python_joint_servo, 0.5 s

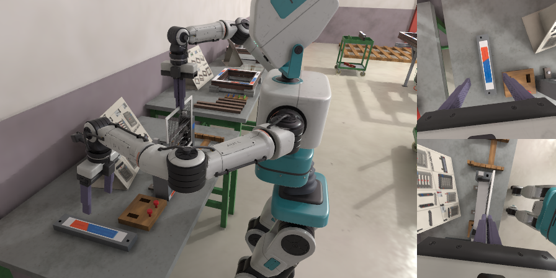R joints 131 4 -113 72 -46 88 -31, 460 3 362, 0 0 -100, -100 1 0, 4. L joints 90 56 -88 76 85 -81 -159, 581 399 173, 20 0 -98, 0 -100 0, 95. Torso joints 355. Base. Camera 47 966 772, 26 -84 -47, -95 -30 2
right.servo_j([2.287, 0.071, -1.973, 1.256, -0.795, 1.533, -0.545])
right.gripper.move(0.004)
left.servo_j([1.565, 0.971, -1.538, 1.332, 1.486, -1.411, -2.778])
left.gripper.move(0.095)
torso.move(0.355)
base.move(0.000, 0.000, 0.000)

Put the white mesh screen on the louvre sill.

right.servo_j([2.272, 0.077, -1.979, 1.285, -0.809, 1.505, -0.532])
right.gripper.move(0.000)
